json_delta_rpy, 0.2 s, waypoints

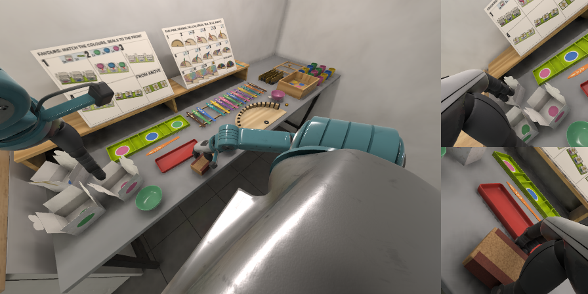R 396 -315 832, 1 1 -100, 100 3 1, 56, tips 15 11 124, 21 82 125, 4 82 125. L 436 -38 1119, 0 0 -100, -100 0 0, 96, tips 15 12 123, 21 -106 124, 4 -106 125. Base. Head -53 49. Camera 116 -62 1357, 39 -52 -76, -80 -60 0

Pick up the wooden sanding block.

{"right": {"position": {"x": -0.4, "y": -7.8, "z": 42.0}, "rotation": {"roll": 0.0, "pitch": 0.0, "yaw": -3.0}, "grip": 0.43, "thumb": {"thumb_x": 1.7, "thumb_y": 27.8, "thumb_z": -5.0}, "index": {"index_x": -0.4, "index_y": -18.8, "index_z": -2.9}, "middle": {"middle_x": 0.3, "middle_y": -11.4, "middle_z": -1.9}}}
